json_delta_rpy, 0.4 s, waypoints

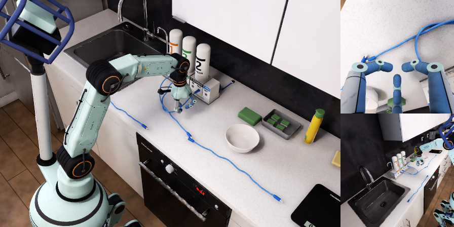R 493 -6 993, 5 -9 -99, 88 48 0, 22, tips 0 -19 132, 16 10 133, -16 9 133. Base. Camera -201 -886 2080, 41 58 -71, 81 -58 0

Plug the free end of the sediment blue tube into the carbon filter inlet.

{"arm": {"position": {"x": -28.5, "y": -58.0, "z": -52.7}, "rotation": {"roll": 4.4, "pitch": 2.5, "yaw": -27.9}, "thumb": {"thumb_x": 0.0, "thumb_y": 0.3, "thumb_z": 0.1}, "index": {"index_x": 0.0, "index_y": -0.2, "index_z": 0.5}, "middle": {"middle_x": -0.2, "middle_y": 0.2, "middle_z": 0.2}}, "base": {"forward": 0.1, "left": 0.0, "turn_left": 0.0}}
